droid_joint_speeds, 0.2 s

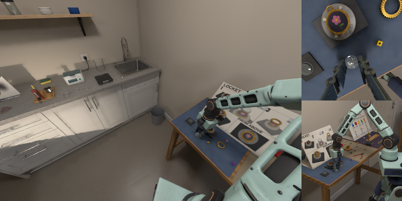R joints 36 39 41 117 -41 39 -96, 459 -14 24, 0 0 -100, -78 -62 0, 29. Torso joints 404. Base. Camera -2 165 665, 69 27 -67, 36 -93 0

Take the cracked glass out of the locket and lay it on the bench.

[0.01, 0.01, 0.00, -0.01, 0.00, 0.01, -0.01, 0.69, 0.000, 0.000, 0.000, 0.00]
